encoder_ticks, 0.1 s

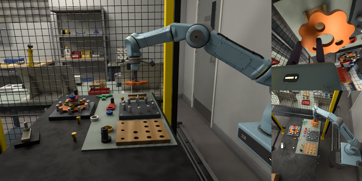R joints 27 53 -9 50 -18 99 -63, 633 -316 90, -2 12 -99, 4 99 12, 41. Torso joints 588. Base. Camera 685 692 318, -5 -96 -27, -100 6 -3
2354,2646,1945,2619,1844,3177,1332,41,588,0,0,2048

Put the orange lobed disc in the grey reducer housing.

2338,2627,1950,2652,1842,3153,1325,1,588,0,0,2048
